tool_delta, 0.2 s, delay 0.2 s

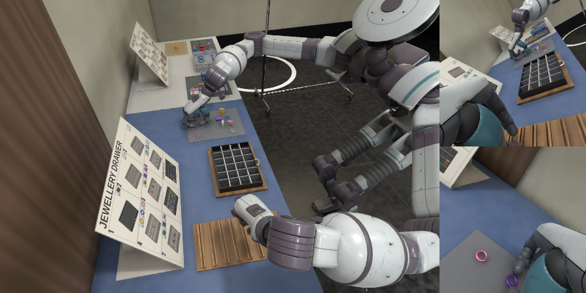R -148 743 954, 0 100 0, -97 0 -25, 10, tips 24 36 134, 26 79 135, 9 54 93. L 45 651 375, -11 98 18, 51 21 -84, 1, tips 22 -43 153, 24 -74 155, 9 -55 92. Base. Camera 742, -4 68 73, 100 5 0

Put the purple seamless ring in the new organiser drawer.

R500500500500500500493t500504499i501492500m500500500 L500500500500500500501t501500500i500500500m500500500 B500500500
